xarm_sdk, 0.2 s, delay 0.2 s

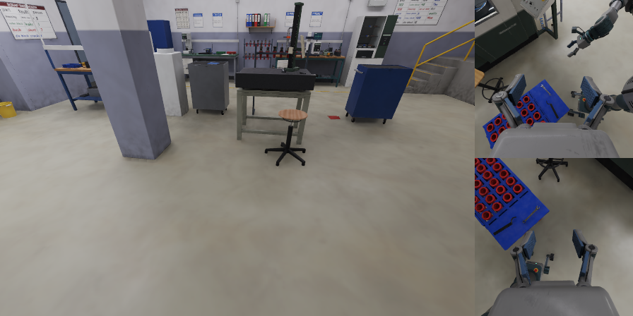R 422 -240 1171, 65 13 -75, 18 -98 -2, 68. L 425 95 1492, 23 -80 -56, -97 -20 -12, 96. Base. Camera -594 -1620 1459, -41 -74 -54, -87 49 0
right.set_servo_cartesian([421.5, -240.4, 1171.0, -178.8, -41.7, 9.8])
right.set_gripper_position(599)
left.set_servo_cartesian([424.7, 95.3, 1491.8, -167.7, -55.2, -88.7])
left.set_gripper_position(850)
base.move(0.0, 0.0, 0.0)

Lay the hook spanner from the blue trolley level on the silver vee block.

right.set_servo_cartesian([421.5, -240.1, 1171.1, -178.7, -41.7, 9.8])
left.set_servo_cartesian([424.7, 95.7, 1491.8, -167.7, -55.2, -88.7])
base.move(-12.0, 82.1, -0.6)
